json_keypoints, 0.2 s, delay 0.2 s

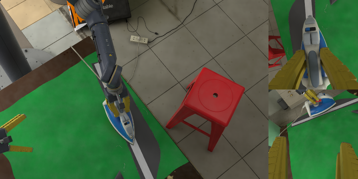R 542 -341 264, 36 75 -55, 65 -62 -43, 110. L 787 -16 155, 36 -22 -91, -52 -85 0, 31. Camera 1071 -470 1818, -16 32 -93, 83 56 5
{"right": {"points": [498.8, -431.1, 330.2, 499.1, -300.1, 291.6, 584.1, -381.4, 235.8]}, "left": {"points": [743.7, 9.6, 263.6, 773.8, -38.0, 154.6, 800.1, 5.4, 154.8]}}

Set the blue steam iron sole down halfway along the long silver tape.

{"right": {"points": [498.5, -431.4, 330.2, 498.8, -300.4, 291.8, 583.8, -381.6, 236.0]}, "left": {"points": [764.1, 6.5, 251.9, 804.0, -28.0, 143.6, 814.4, -10.8, 143.9]}}
